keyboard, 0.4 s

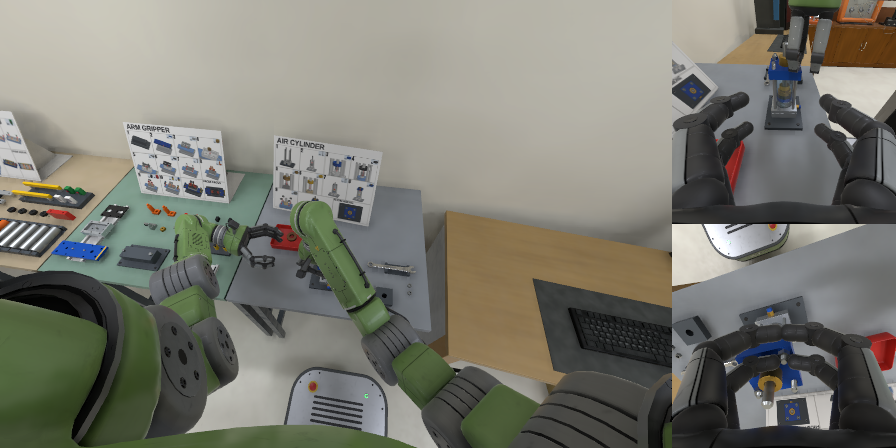R -51 680 323, 0 100 0, -92 0 39, 0, tips 18 -7 128, 18 4 128, -18 11 131, -18 -12 131. L -192 669 387, 96 26 -14, -14 0 -99, 72, tips 18 44 147, 18 -44 147, -18 -43 147, -18 44 146. Base. Camera 828, 0 81 59, 100 0 0

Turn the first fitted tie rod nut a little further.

R> z15 thumb 0 -5 2 index 0 8 3 middle 0 8 4 ring 0 -8 4 L> x1
